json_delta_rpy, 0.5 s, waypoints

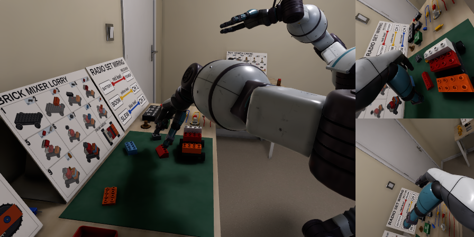R 482 -539 450, 97 7 -25, 1 -98 -22, 119, tips 21 -14 152, 30 130 154, 6 130 155. L 787 -198 71, 41 11 -91, -24 97 1, 61, tips 21 -2 153, 21 -113 155, 9 -54 92. Base. Camera 825 539 414, -11 -93 -35, -99 11 4

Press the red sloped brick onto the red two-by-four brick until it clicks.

{"left": {"position": {"x": 1.3, "y": 0.2, "z": -19.1}, "rotation": {"roll": -0.2, "pitch": -0.4, "yaw": -0.9}, "thumb": {"thumb_x": 0.1, "thumb_y": -0.1, "thumb_z": 0.0}, "index": {"index_x": 0.0, "index_y": 0.1, "index_z": 0.0}, "middle": {"middle_x": 0.0, "middle_y": 0.0, "middle_z": 0.1}}, "base": {"forward": -0.1, "left": -0.1, "turn_left": 0.0}}
